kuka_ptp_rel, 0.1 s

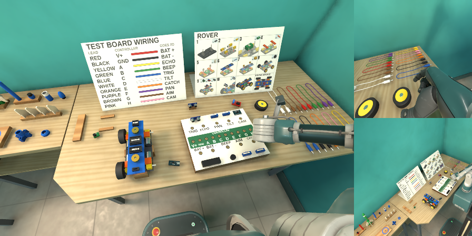R joints 96 80 -137 120 24 -92 -163, 398 -492 816, 61 -35 -71, -50 -86 -1, 51, tips 15 2 124, 15 92 125, 6 43 74, -10 40 66, -21 39 59. Torso joints 648. Base. Head -10 54. Camera 123 -18 1359, 57 -9 -81, -17 -99 0

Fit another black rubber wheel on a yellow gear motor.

PTP_REL {A1 -0.22, A2 -0.19, A3 -0.02, A4 -0.47, A5 -0.02, A6 0.39, A7 0.13}
GRIP(50.6)
